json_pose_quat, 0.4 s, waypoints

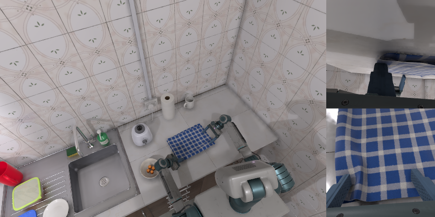R 597 -272 885, 0 67 -74, 100 0 1, 97. L 513 0 887, 7 -83 -56, 100 8 -1, 0. Camera -10 277 2236, 60 -20 -77, -41 -91 -8
{"right": {"position": [0.597, -0.272, 0.885], "rotation": [0.253, -0.659, -0.660, -0.257], "gripper": 0.097}, "left": {"position": [0.513, 0.000, 0.887], "rotation": [0.343, 0.597, 0.651, -0.320], "gripper": 0.000}}

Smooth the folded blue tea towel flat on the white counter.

{"right": {"position": [0.593, -0.272, 0.883], "rotation": [0.234, -0.652, -0.667, -0.275], "gripper": 0.090}}
